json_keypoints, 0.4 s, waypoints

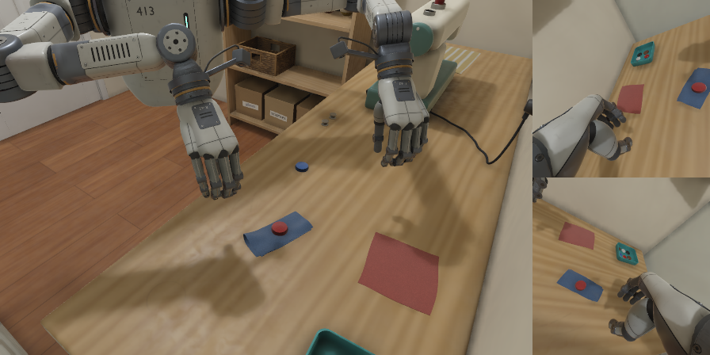R 427 88 130, 0 0 -100, 94 34 0, 43, tips 15 18 124, 21 75 125, 4 75 125, -13 76 122, -28 78 109. L 401 395 134, 0 -1 -100, -100 1 0, 28, tips 16 -25 124, 21 -68 125, 4 -68 125, -12 -69 121, -28 -71 110. Camera 890 78 506, -76 14 -63, 17 98 1
{"right": {"points": [426.4, 88.3, 249.7, 397.3, 77.8, 129.6, 456.1, 99.1, 129.8], "thumb": [14.9, 17.7, 123.9], "index": [20.5, 75.3, 125.2], "middle": [4.2, 75.2, 125.0], "ring": [-12.8, 75.5, 121.6], "little": [-27.8, 78.1, 108.9]}, "left": {"points": [400.7, 395.9, 253.5, 376.8, 395.3, 133.5, 424.9, 395.0, 133.5], "thumb": [15.5, -25.2, 123.9], "index": [20.8, -68.5, 125.3], "middle": [4.1, -68.1, 125.1], "ring": [-12.2, -68.9, 121.5], "little": [-27.8, -71.0, 109.7]}}

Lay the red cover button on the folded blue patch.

{"done": true}
